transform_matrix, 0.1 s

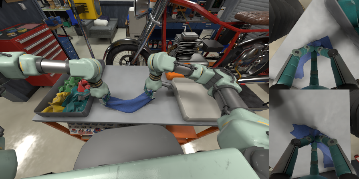R 431 -151 962, 0 0 -100, -50 87 0, 3, tips 0 -8 147, 8 6 146, -8 6 147. L 418 137 962, -1 0 -100, 41 91 0, 2, tips 0 10 148, 8 -3 147, -7 -4 148. Base. Head -7 50. Camera 104 -9 1422, 64 -7 -77, -11 -99 0
right matrix: -0.868 -0.497 -0.005 0.431 -0.497 0.868 0.001 -0.151 0.004 0.003 -1.000 0.962; gripper: 0.003; thumb: 0.000 -0.008 0.147; index: 0.008 0.006 0.146; middle: -0.008 0.006 0.147
left matrix: -0.914 0.406 -0.006 0.418 0.406 0.914 0.000 0.137 0.005 -0.003 -1.000 0.962; gripper: 0.002; thumb: 0.000 0.010 0.148; index: 0.008 -0.003 0.147; middle: -0.007 -0.004 0.148
base: 0.000 0.000 0.000
head: -0.115 0.868

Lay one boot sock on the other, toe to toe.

right matrix: -0.868 -0.497 -0.001 0.455 -0.497 0.868 0.001 -0.153 0.001 0.002 -1.000 0.941; gripper: 0.022; thumb: 0.000 0.014 0.133; index: -0.018 -0.010 0.126; middle: 0.020 -0.011 0.125
left matrix: -0.914 0.406 -0.003 0.442 0.406 0.914 0.000 0.139 0.002 -0.002 -1.000 0.941; gripper: 0.025; thumb: 0.000 -0.014 0.133; index: -0.019 0.011 0.125; middle: 0.022 0.013 0.124
